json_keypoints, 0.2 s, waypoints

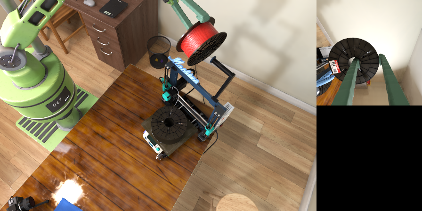R 720 496 619, 91 -40 -14, 13 -4 99, 81. Camera 945 -162 1233, -25 38 -89, 84 55 0
{"arm": {"points": [611.0, 543.5, 635.0, 713.5, 498.0, 568.9, 726.6, 494.0, 668.6]}}

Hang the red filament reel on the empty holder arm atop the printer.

{"arm": {"points": [620.7, 550.8, 624.4, 725.1, 507.3, 564.2, 736.1, 503.1, 653.2]}}
